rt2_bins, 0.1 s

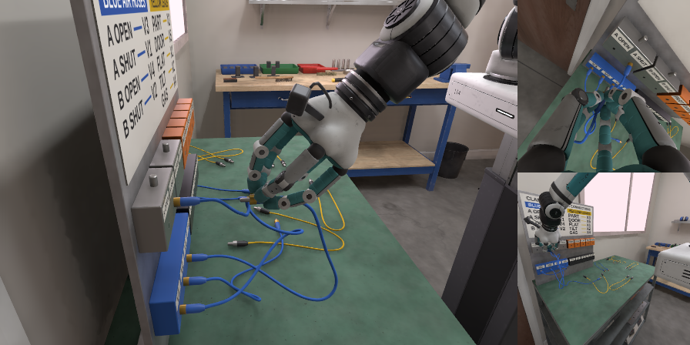R 654 411 304, 67 3 -74, -10 -99 -13, 11, tips 0 -13 147, 12 -4 147, 7 10 147, -7 14 148, -15 -8 148. Base. Camera 662 797 520, 0 -90 -45, -100 -1 1

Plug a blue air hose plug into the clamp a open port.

0 142 135 123 133 132 124 255 128 128 128 128 128 128 128 128 128 128 128 128 129 129 128 128 128 128
